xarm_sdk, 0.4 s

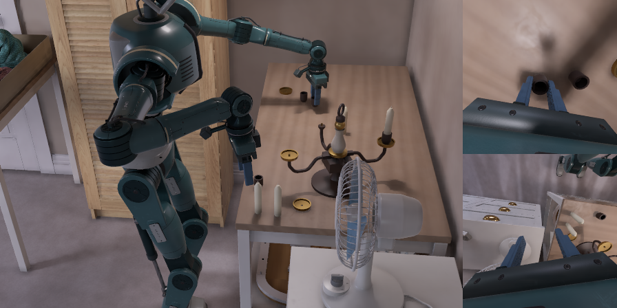R 316 -376 1082, 9 2 -100, -29 96 -1, 60. L 541 451 859, 0 0 -100, -29 96 0, 29. Base. Camera 398 -1610 1940, -8 84 -54, 100 7 -3
right.set_servo_cartesian([316.2, -376.3, 1081.6, -179.7, 5.0, -163.1])
right.set_gripper_position(466)
left.set_servo_cartesian([540.5, 451.5, 859.1, -179.9, -0.2, -162.9])
left.set_gripper_position(222)
base.move(0.0, 0.0, 0.0)

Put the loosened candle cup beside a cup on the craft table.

right.set_servo_cartesian([316.1, -376.4, 1081.6, -179.7, 5.0, -163.1])
left.set_servo_cartesian([541.0, 450.8, 848.9, -179.9, -0.2, -162.8])
left.set_gripper_position(191)
base.move(0.1, 0.1, 0.0)
